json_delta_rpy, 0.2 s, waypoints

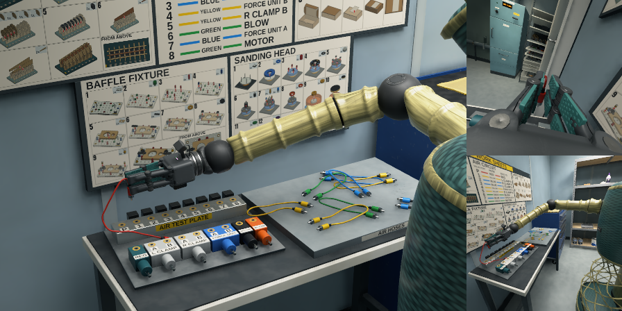R 917 183 195, 24 97 -9, 97 -24 0, 13. Base. Camera -415 921 931, 72 -57 -41, -63 -78 -2

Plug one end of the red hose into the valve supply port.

{"arm": {"position": {"x": 24.7, "y": 9.8, "z": -31.8}, "rotation": {"roll": 0.0, "pitch": 0.0, "yaw": -0.5}, "grip": 0.00}}
